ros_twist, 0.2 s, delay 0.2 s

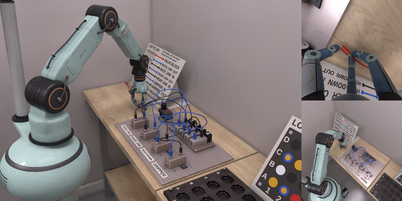R 512 178 30, 1 2 -100, 6 100 2, 24, tips 0 -42 146, 7 5 147, -8 4 147. Camera -279 -1015 755, 53 73 -44, 81 -59 -2

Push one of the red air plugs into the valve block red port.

twist: {linear: {x: 0.000, y: -0.007, z: 0.040}, angular: {x: 0.00, y: 0.00, z: 0.00}}
gripper: {position: 0.023}
thumb: {thumb_x: 0.000, thumb_y: 0.000, thumb_z: 0.000}
index: {index_x: 0.000, index_y: 0.000, index_z: 0.000}
middle: {middle_x: 0.000, middle_y: 0.000, middle_z: 0.000}
